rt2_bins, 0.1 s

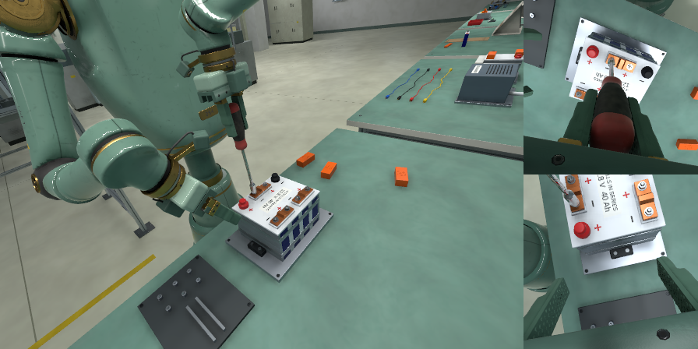R 346 -170 199, 1 50 -86, 100 -1 0, 94. L 298 -38 308, 8 0 -100, -13 99 -1, 29. Base. Camera 680 -335 504, -61 55 -57, 73 66 -15

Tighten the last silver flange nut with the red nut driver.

0 128 128 128 128 128 128 37 128 127 128 131 128 86 209 128 128 128
